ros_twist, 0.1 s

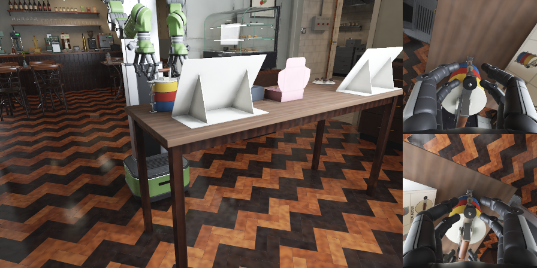R 613 -209 1009, -1 0 -100, -92 -38 1, 39, tips 18 -28 146, 18 28 146, -18 27 146, -18 -28 146. L 569 -21 991, 0 0 -100, 93 38 1, 40, tips 18 28 147, 18 -28 147, -18 -28 147, -18 28 146. Base. Camera 1823 -597 1160, -82 46 -34, 49 87 -2

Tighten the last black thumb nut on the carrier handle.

right_twist: {linear: {x: 0.008, y: 0.007, z: -0.043}, angular: {x: -0.01, y: 0.04, z: 0.58}}
right_gripper: {position: 0.039}
right_thumb: {thumb_x: 0.000, thumb_y: 0.000, thumb_z: 0.000}
right_index: {index_x: 0.000, index_y: 0.000, index_z: 0.000}
right_middle: {middle_x: 0.000, middle_y: 0.000, middle_z: 0.000}
right_ring: {ring_x: 0.000, ring_y: 0.000, ring_z: 0.000}
left_twist: {linear: {x: -0.011, y: -0.007, z: -0.002}, angular: {x: 0.00, y: -0.01, z: 0.58}}
left_gripper: {position: 0.041}
left_thumb: {thumb_x: 0.000, thumb_y: 0.000, thumb_z: 0.000}
left_index: {index_x: 0.000, index_y: 0.000, index_z: 0.000}
left_middle: {middle_x: 0.000, middle_y: 0.000, middle_z: 0.000}
left_ring: {ring_x: 0.000, ring_y: 0.000, ring_z: 0.000}
cmd_vel: {linear: {x: 0.000, y: 0.000}, angular: {z: 0.00}}
